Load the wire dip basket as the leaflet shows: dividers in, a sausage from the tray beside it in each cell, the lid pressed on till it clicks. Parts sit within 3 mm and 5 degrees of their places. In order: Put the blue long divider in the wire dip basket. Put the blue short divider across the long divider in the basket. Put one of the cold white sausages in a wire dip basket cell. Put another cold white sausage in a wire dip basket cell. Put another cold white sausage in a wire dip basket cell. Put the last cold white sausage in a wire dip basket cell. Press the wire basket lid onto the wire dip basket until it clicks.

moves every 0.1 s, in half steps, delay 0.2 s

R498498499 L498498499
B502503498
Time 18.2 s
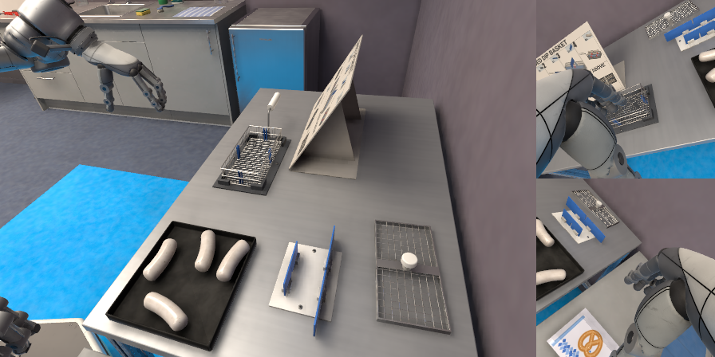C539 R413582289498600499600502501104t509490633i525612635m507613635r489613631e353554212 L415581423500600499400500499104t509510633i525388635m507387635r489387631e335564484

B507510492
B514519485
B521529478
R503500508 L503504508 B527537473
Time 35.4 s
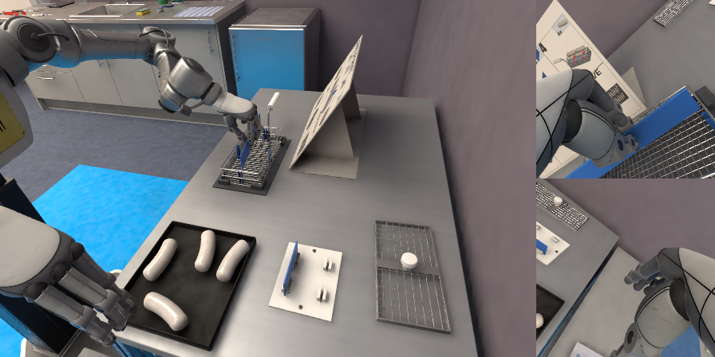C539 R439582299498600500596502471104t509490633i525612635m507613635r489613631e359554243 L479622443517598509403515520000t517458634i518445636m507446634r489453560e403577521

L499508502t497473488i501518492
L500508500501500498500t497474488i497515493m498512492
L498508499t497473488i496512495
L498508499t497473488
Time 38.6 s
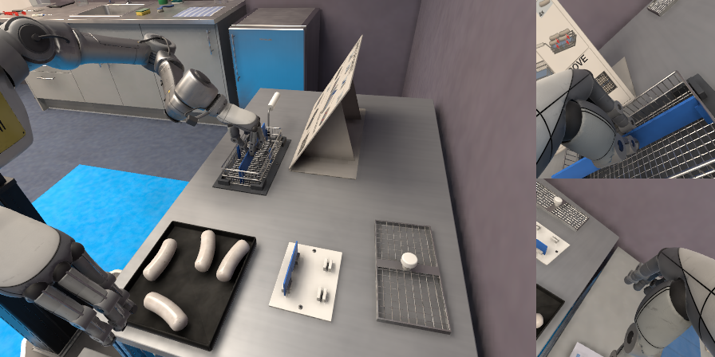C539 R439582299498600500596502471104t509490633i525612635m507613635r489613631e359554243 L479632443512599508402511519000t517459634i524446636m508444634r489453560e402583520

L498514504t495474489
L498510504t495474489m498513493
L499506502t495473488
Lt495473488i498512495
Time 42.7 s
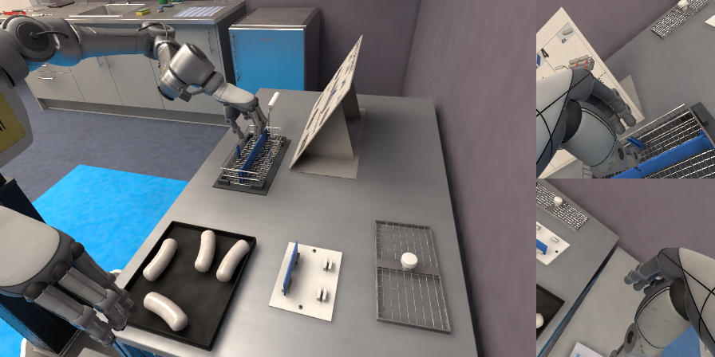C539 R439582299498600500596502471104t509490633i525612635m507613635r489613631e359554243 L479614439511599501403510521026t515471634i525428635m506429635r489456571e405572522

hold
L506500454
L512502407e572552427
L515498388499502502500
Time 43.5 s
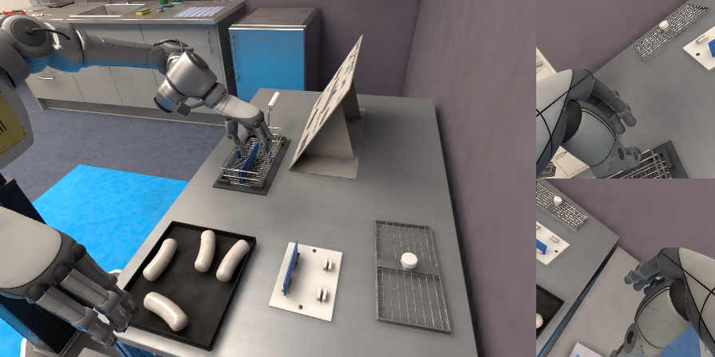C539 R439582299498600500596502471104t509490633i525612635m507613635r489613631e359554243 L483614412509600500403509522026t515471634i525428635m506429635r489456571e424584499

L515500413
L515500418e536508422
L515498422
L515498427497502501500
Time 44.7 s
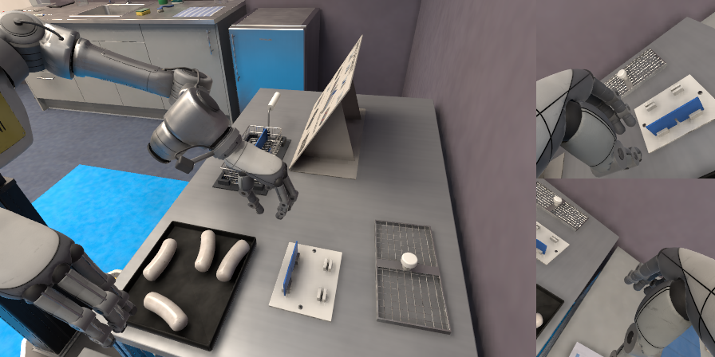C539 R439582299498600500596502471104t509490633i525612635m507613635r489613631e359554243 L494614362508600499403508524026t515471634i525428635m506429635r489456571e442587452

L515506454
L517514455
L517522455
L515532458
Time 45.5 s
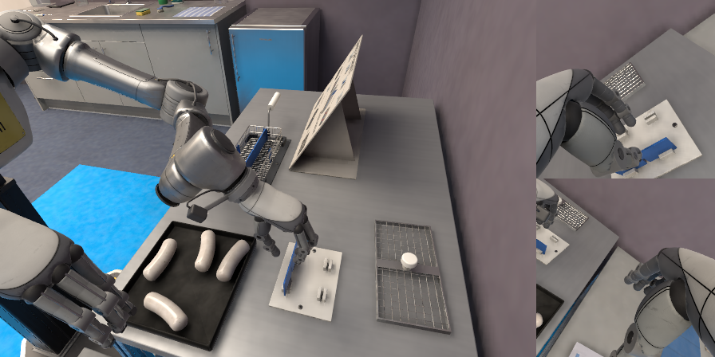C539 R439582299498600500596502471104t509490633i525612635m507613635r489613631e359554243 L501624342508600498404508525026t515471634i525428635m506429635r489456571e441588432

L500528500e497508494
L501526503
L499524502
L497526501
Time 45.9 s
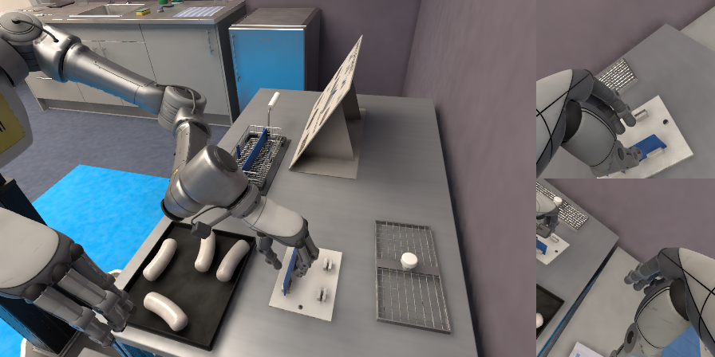C539 R439582299498600500596502471104t509490633i525612635m507613635r489613631e359554243 L501630342508600497404509525026t515471634i525428635m506429635r489456571e439590432

L499526502
L498516504
hold
hold
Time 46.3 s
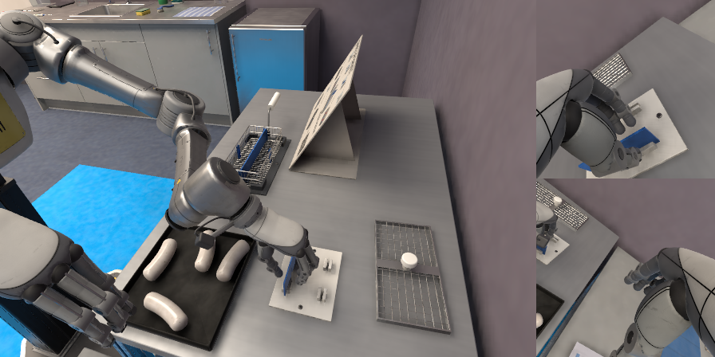C539 R439582299498600500596502471104t509490633i525612635m507613635r489613631e359554243 L501636342508600497404509525026t515471634i525428635m506429635r489456571e438593431

hold
hold
hold
L500498504
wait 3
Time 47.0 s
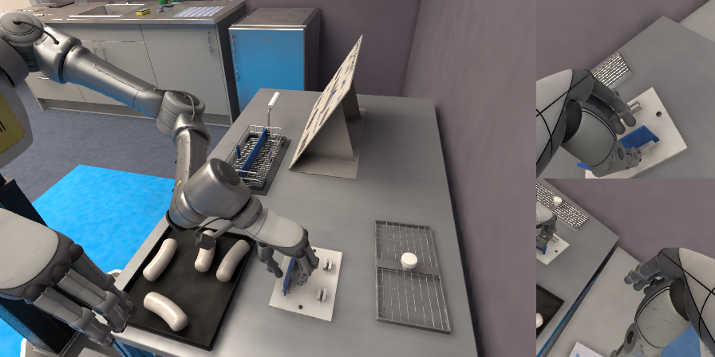C539 R439582299498600500596502471104t509490633i525612635m507613635r489613631e359554243 L501636342508600497404509525026t515471634i525428635m506429635r489456571e438593431

Lt501497500i500503500m500503500
L496496503t501495500i500505500m500504500
Lm500504500
Lt501496500i500505500m500504500
Lt501496500i500505500m500504500
Li500505500m500504500
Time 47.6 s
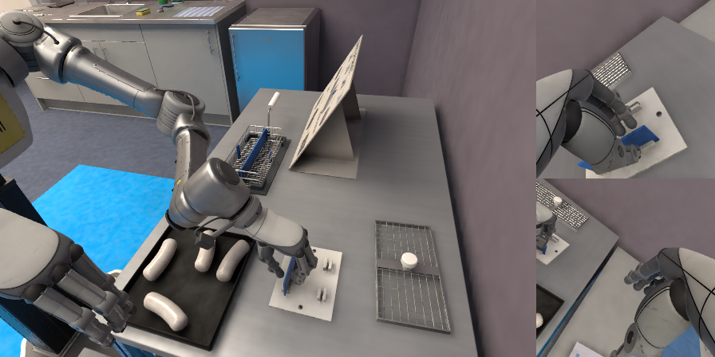C539 R439582299498600500596502471104t509490633i525612635m507613635r489613631e359554243 L501635342508600497404509525017t516466634i525433635m506433635r489456571e438593432

Lt501496500i500505500m500504500
Lt501496500i500505500m500504500
Li500505500m500504500
Lt501496500i500505500m500505500
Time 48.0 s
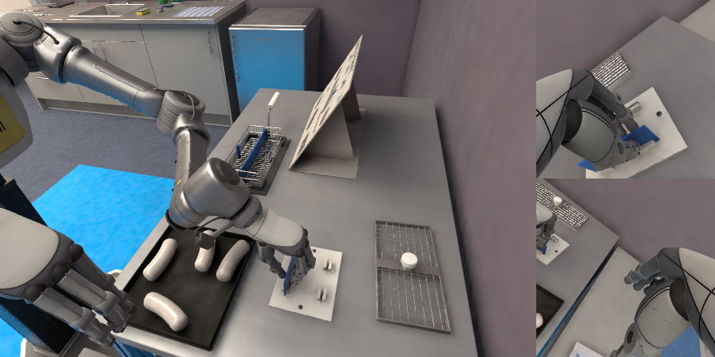C539 R439582299498600500596502471104t509490633i525612635m507613635r489613631e359554243 L501635342508600497404509525007t517462634i526439636m506438635r489456571e438593432

Li500504500m500505500
Lt500501500i500502500m500502500
Lt501490497i499505498m500503498r500500499
Lt502479492i497509496m500507495r500500497
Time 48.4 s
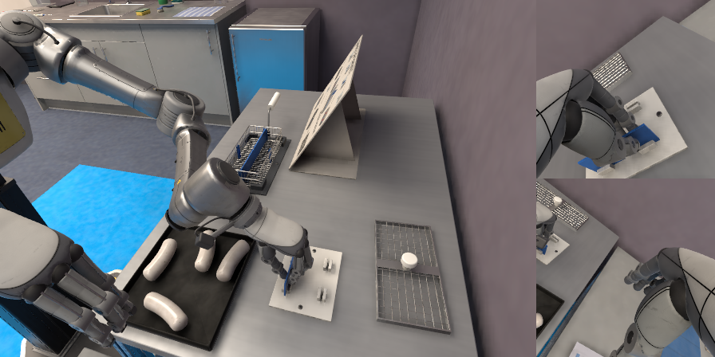C539 R439582299498600500596502471104t509490633i525612635m507613635r489613631e359554243 L501635342508600497404509525001t517459635i526443636m506442636r489456571e438593432

Lt503471487i497512494m499511493
Lt503474488i497513494r500500497
Lt503474488i497514494m499512494r500500497
Lt503474489r500500497
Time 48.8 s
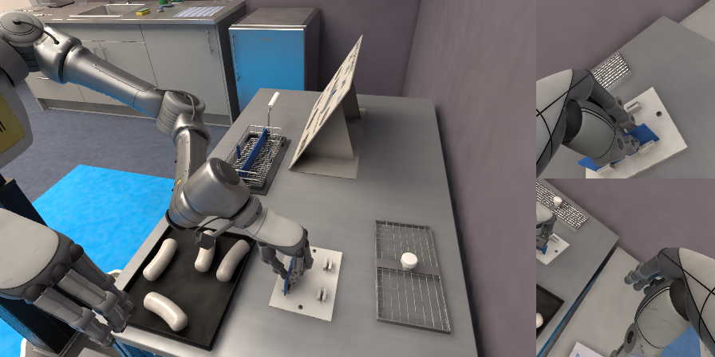C539 R439582299498600500596502471104t509490633i525612635m507613635r489613631e359554243 L501636342508600497404509525000t517457634i526444635m506443634r489456568e438593432

Lt503474488i495514494r500500497
Lt503474488r500499497
L498496504t503474488r500499497
Lt503474488r500499497
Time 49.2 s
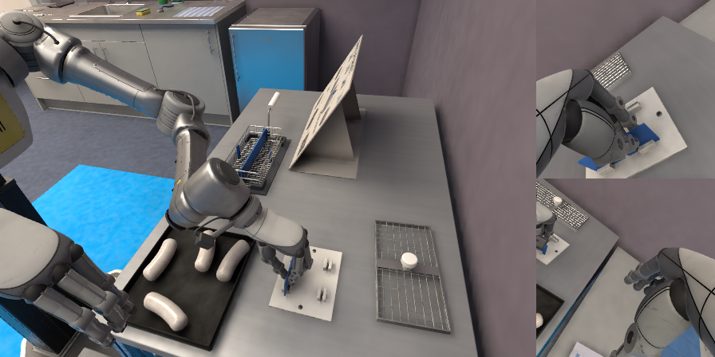C539 R439582299498600500596502471104t509490633i525612635m507613635r489613631e359554243 L501635342508600497404509525000t517457634i527444635m508443635r489456564e438593432

Lt503474488
L496498503t503474489r500499498
Lt503474489
L497498505t503474489r499498499
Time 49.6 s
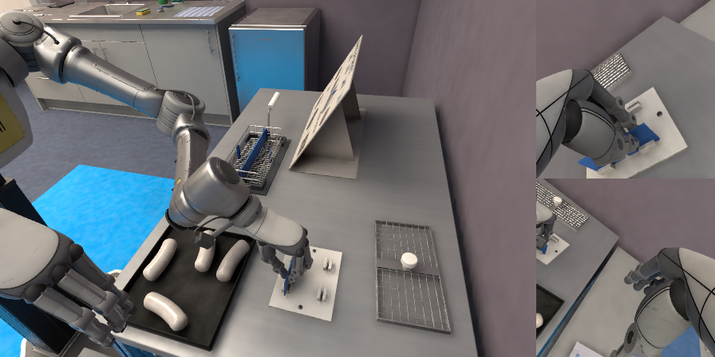C539 R439582299498600500596502471104t509490633i525612635m507613635r489613631e359554243 L501635342508600497404509525000t517457634i527444635m508443635r489455561e438593432

Lt503474488
Lt503474488
Lt503474488
Lt504474488
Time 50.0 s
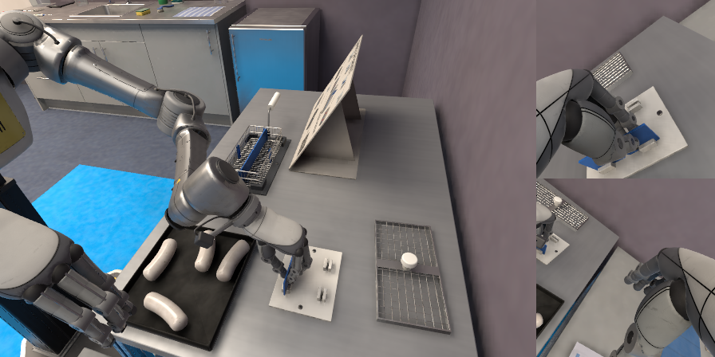C539 R439582299498600500596502471104t509490633i525612635m507613635r489613631e359554243 L501635342508600497404509525000t517457634i527444635m508443635r488453560e438593432

Lt504474488
L499494502t504474488
L499490502t504474488
L498482504t504474488
L499474506t504474488
L499464506t504474488
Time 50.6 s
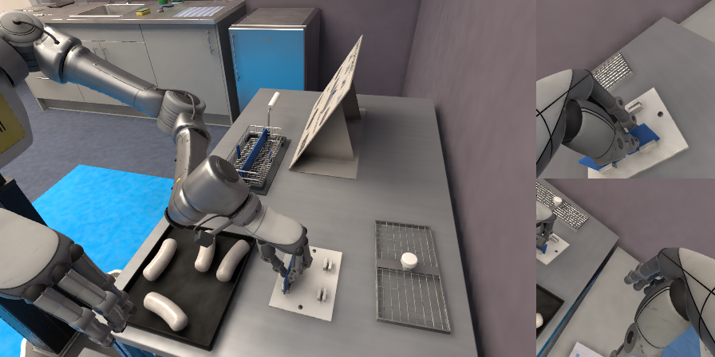C539 R439582299498600500596502471104t509490633i525612635m507613635r489613631e359554243 L501633342508600497404509525000t517457634i527444635m508443635r488453560e438592432

L496454503
L495448504e513472500
L495450509
L493456519500510500500
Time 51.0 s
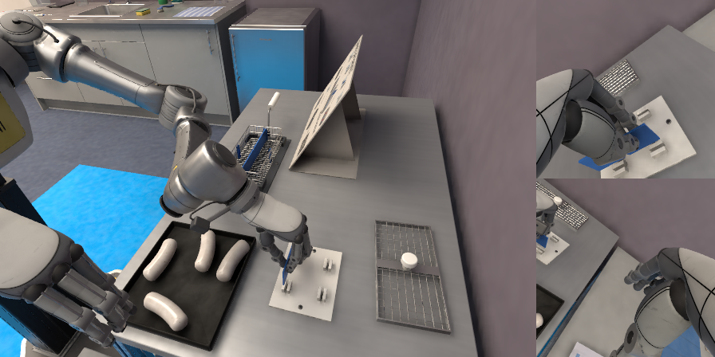C539 R439582299498600500596502471104t509490633i525612635m507613635r489613631e359554243 L500623343509600497404509525000t517457634i527444635m508443635r488453560e440588433

L487464529500524500500
L479470545500532500500
L469472560500534500500
L466476575500534500500
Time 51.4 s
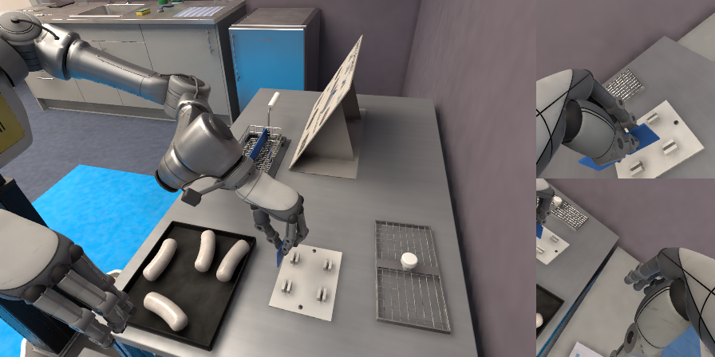C539 R439582299498600500596502471104t509490633i525612635m507613635r489613631e359554243 L498616349509600496409510539000t517457634i527444635m508443635r488453560e442585444

L467480586500534500500e492484611
L465482594499534502500e484480618
L463482598499534502500e477474619
L463484598499534502500
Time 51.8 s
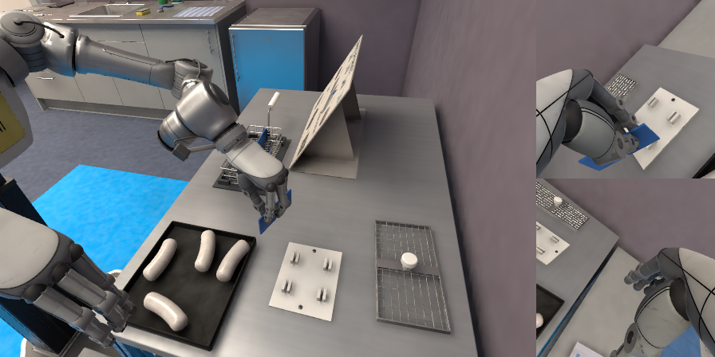C539 R439582299498600500596502471104t509490633i525612635m507613635r489613631e358554243 L491612366509599494422511561000t517457634i527444635m508443635r488453560e440583468

L464490596499534502500
L469494594499534502500
L474498590499534502500
L478498590499534502500
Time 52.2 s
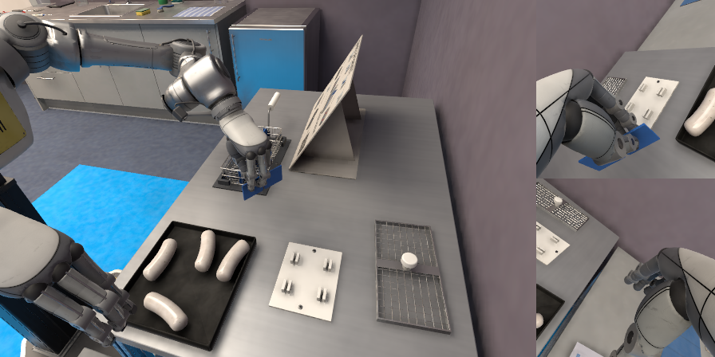C539 R439582299498600500596502471104t509490633i525612635m507613635r489613631e359554243 L483609389507599491442512581000t517457634i527444635m508443635r488453560e432575493

L480498591501534503500
L479498593501534503500
L477496596500534500500
L478496599500534500500
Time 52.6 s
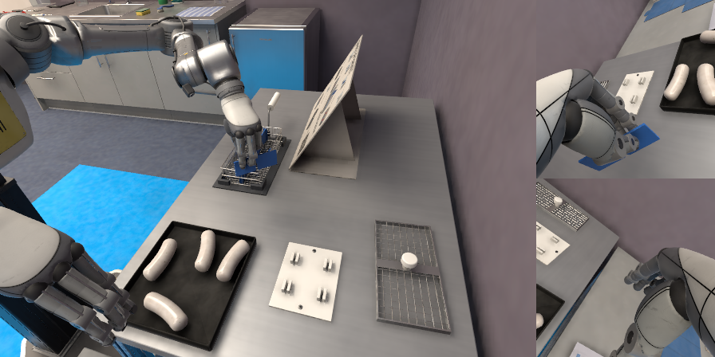C539 R439582299498600500596502471104t509490633i525612635m507613635r489613631e359554243 L479609406505599490462511592000t517457634i527444635m508443635r488453560e422563510

L482496596501532503500
L485498591501532503500i495515493
L489500587501534503500
L493500580501534503500
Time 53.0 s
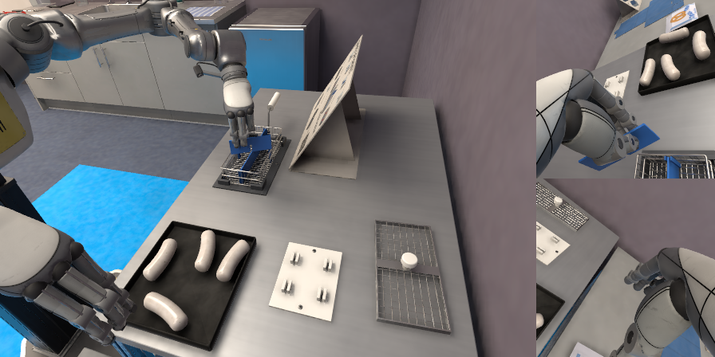C539 R439582299498600500596502471104t509490633i525612635m507613635r489613631e359554243 L475609427503599489486511598000t517457634i528444635m508443635r488453560e412552521

L494498573501534503500
L496502563501532503500
L498510551501526503500t507473488m498513493
L501522541501520503500
